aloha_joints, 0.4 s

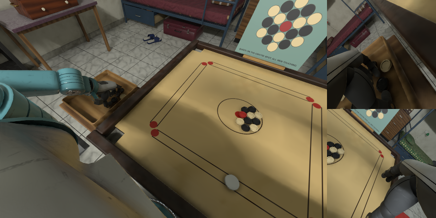R joints 86 50 -46 132 -123 105 -117, 526 -211 870, 0 0 -100, 100 0 0, 96, tips 15 -12 123, 21 106 124, 4 106 125. L joints 112 120 -125 131 35 -39 53, 363 486 663, 0 0 -100, -95 -30 0, 22, tips 17 -22 107, 17 -73 107, 6 -45 64. Torso joints 105. Camera 222 49 1143, 44 40 -81, 67 -74 0
[1.963, 2.103, -2.175, 2.288, 0.608, -0.687, 0.926, 0.23, 0.017, -0.022, 0.107, 0.017, -0.073, 0.107, 0.006, -0.045, 0.064, 1.496, 0.874, -0.810, 2.305, -2.141, 1.837, -2.044, 1.00, 0.015, -0.012, 0.123, 0.021, 0.106, 0.124, 0.004, 0.106, 0.125, 0.105]

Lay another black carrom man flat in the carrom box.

[1.901, 2.147, -1.997, 2.350, 0.772, -0.750, 0.829, 0.23, 0.017, -0.021, 0.107, 0.017, -0.072, 0.107, 0.006, -0.044, 0.071, 1.491, 0.875, -0.813, 2.305, -2.145, 1.833, -2.044, 1.00, 0.015, -0.012, 0.123, 0.021, 0.106, 0.124, 0.004, 0.106, 0.125, 0.106]
